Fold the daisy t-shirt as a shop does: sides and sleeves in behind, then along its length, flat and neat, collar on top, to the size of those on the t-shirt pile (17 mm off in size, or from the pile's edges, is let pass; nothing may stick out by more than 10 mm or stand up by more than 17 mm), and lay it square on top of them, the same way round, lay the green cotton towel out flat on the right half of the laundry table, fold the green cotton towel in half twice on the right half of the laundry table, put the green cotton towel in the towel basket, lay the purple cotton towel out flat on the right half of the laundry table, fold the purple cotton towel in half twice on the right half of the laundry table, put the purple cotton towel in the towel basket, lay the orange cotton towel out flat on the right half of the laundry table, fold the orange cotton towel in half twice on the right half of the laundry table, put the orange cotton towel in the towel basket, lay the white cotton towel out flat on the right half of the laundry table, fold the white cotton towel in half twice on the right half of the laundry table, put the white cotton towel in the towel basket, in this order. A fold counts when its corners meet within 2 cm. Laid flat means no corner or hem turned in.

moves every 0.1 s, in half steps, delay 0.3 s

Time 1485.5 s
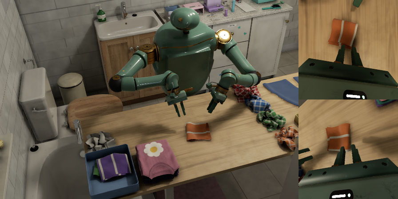C537 R524783578526588459403522485020e438733594 L562781581454586479496522598021e636768635

R496498501499492502516 L500500500501498502486
R491498498497482503500 L500500500502498501500
R489500497495472505500 L499500498
R488500495494466508500 L499500496504500499500
R488500493494464508500 L499500496504500501500
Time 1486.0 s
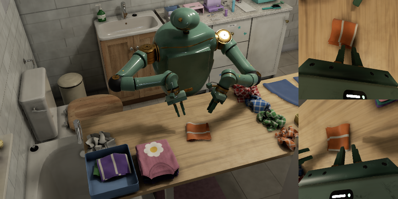C537 R523783578526588460404520481036e436733595 L562781581453586479495521598003e636767635

R488500493494464508500 L499500496504500501500
R488502493493464510500 L499502496504500501500
R488502493493464510500 L499502496504500501500
R490502494494464508500 L499504496
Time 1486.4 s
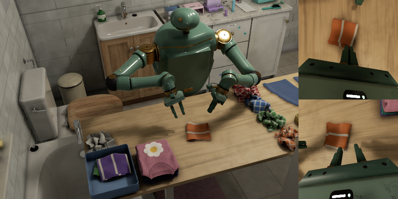C537 R521783576531588463409515461036e432734598 L562782580453586481495519598003e636767634

R492502494494464508500 L499504496502498501500
R495502495494464508500e491492507 L499504496504498501500
R495502495494464510500 L499502496504500501500
R495500495493464510500 L498502494504500501500
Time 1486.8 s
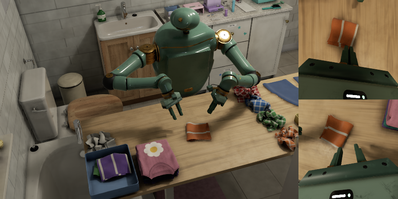C537 R518784575534588467423507437036e428734602 L562782579453587484495516599003e635766633

R495500497492464508500 L498504494504500501500
R499502496493464506500 L498504494504500501500
R501502496491464507500 L498506494504498501500
R503502495489464505500 L498506492504498501500
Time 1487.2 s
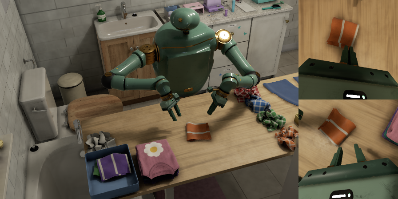C537 R517784573536589473442499419036e427733603 L561783578452587486494512599003e634766632

R503502497488464503500 L497506488
R503502497488464503500 L496504487502500501500
R501504496488464503500 L496506485504500501500e481502493
R501506496488466503500 L494506485504500501500
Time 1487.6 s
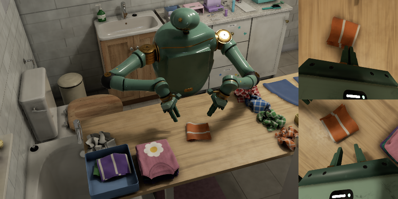C537 R517785572539589477466491406036e426734603 L561785576452587489493509599003e632766631

R499506496487464504500 L494506485504498501500
R499504496487464504500 L494508485
R501504496488464503500 L494510485502500501500
R501506498488466503500 L492508488504500501500
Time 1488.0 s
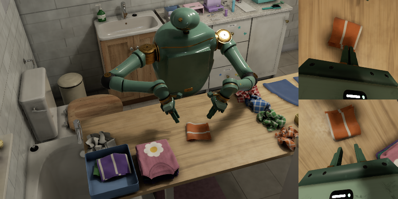C537 R518786571542589480492482402036e426735604 L560786573451587492493506600003e629766629

R501508496488464503500 L492506488504498501500
R501506496488464503500 L493508490504498501500
R503506495487464504500 L493508491
R503506495486466502500 L495508495502500499500
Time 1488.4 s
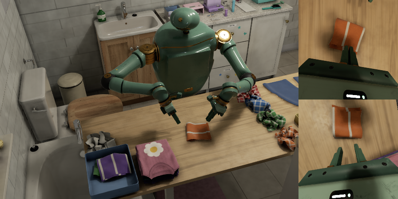C537 R518787570544588484519473405036e426736604 L558788570450587494493502600003e626766628

R505506496485466500500 L494508500
R507506496485466500500 L492508500
R509508495483466499500 L491510498
R512506497483466499500 L491508498
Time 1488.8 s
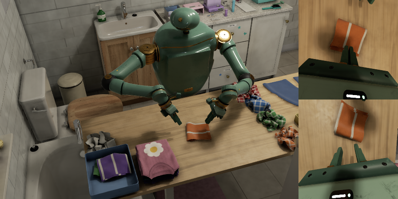C537 R518789569546588488543466417036e426737604 L557790568450587496492500600003e623766626

R514506498483466499500 L492508500
R516506498483466499500 L492508500
R518506497483466499500 L492508500
R518508499483468499500 L491508498
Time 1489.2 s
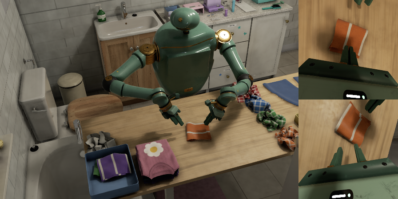C537 R520791568549586490562457435036e427739603 L555792567450587496492500600003e621766626

R517508501483468499500e509504493 L493506498
R515508500483466499500 L494506500
R514508498483466499500 L496508499
R513510501483470499500 L494510500
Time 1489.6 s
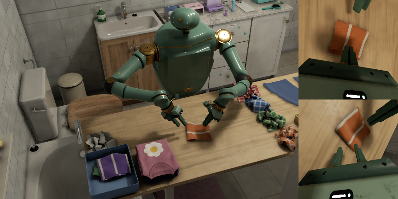C537 R524792567552585492576449458036e429742602 L553794567450587496492500600003e620767626

R509514502485474500500 L491512498
R507520502492484500500 L487516497
R506528500499494502500 L484522496
R506530500501500504500 L486524496
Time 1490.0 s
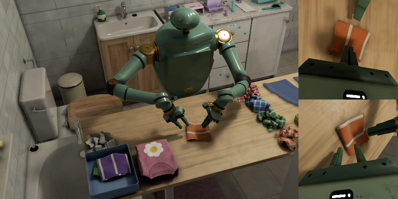C537 R527794567555584495582445485036e432743600 L552796567450587496492500600003e619768626

R507526502499500504500 L489524497
R507518502 L492520500
R506512500 L497514503
R506508500 L501510502
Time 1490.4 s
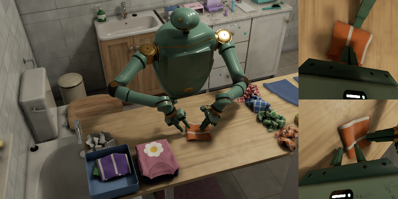C537 R529800567554584496584446492036e434746599 L549801566450587496492500600003e615770626

R504504501 L500506500
R502500501 L500502500
hold
L501500502
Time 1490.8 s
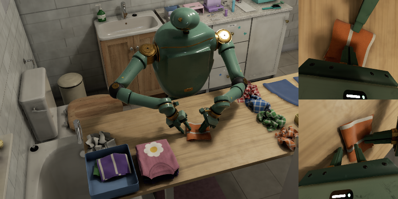C537 R530803567553585496585447493036e436748599 L548804566450587496492500600003e614771627

hold
R500500500
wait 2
R504500499
R506498500501500496500
R512498499500500492500
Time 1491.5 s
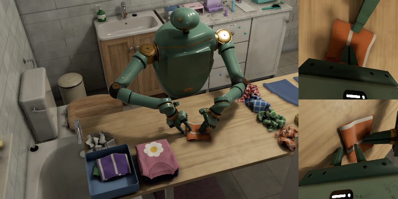C537 R531803567553585496585447493036e436748598 L548805566450587496492500600003e614772627

R516496498499502490500
R515496496498500486500
R512494490497500482500
R505494482498500484500
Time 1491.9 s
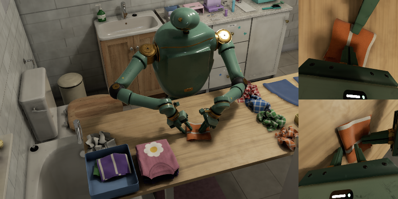C537 R532803567556583496583444493036e436749599 L548805566450587496492500600003e614772627

R502498479499500488500
R504498476500500492500
R502496479500500492500
R504496491500500492500
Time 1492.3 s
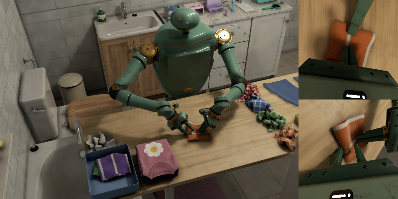C537 R534802564564576495576436493036e435751600 L548805566450587496492500600003e614772627

R507498502500500492500
R508496512498500494500
R508496523499500496500
R508496527
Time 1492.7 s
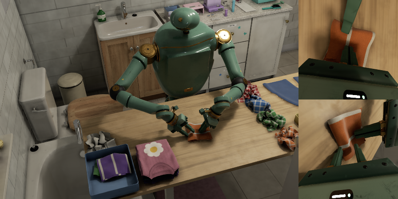C537 R535802560569572495572431493036e436753600 L548805566450587496492500600003e614772627

R507498525499500498500
R505498517
R504500513499500498500
hold
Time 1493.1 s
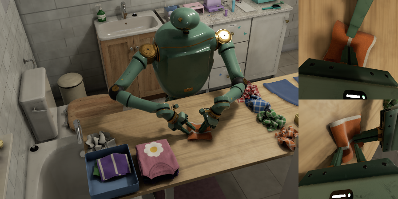C537 R537801565571570494570429494036e435753601 L548805566450587496492500600003e614772627

hold
hold
hold
hold
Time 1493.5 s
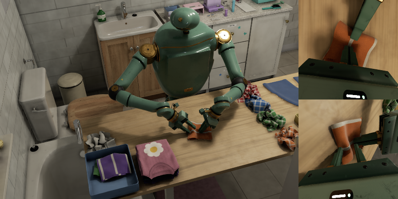C537 R537802567571570494569428494036e434754602 L548805566450587496492500600003e614772627

hold
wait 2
R498500501501500504500
R492502500500500508500
R488502503501500512500
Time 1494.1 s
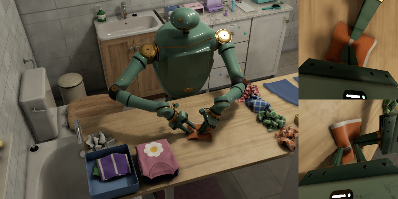C537 R537802567571570494569428494036e434754602 L548805566450587496492500600003e614772627

R485502506502500516500
R484502509501500518500
R484502509500500516500e502480491
R487502512502500514500
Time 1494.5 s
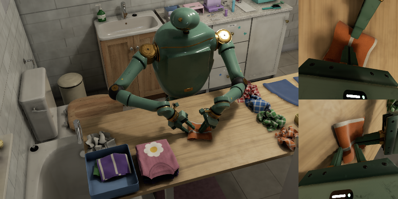C537 R536802567567574495574433493036e434753601 L548805566450587496492500600003e614772627

R492500515501500512500
R495500520501500510500
R497500526500500506500
R500500529
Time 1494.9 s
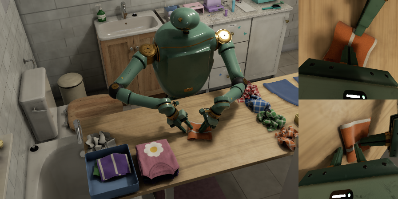C537 R533803569558582496581442493036e434749600 L548805566450587496492500600003e614772627

R500500531501500502500
R504500528501500504500
R505500526
R509500516501500502500
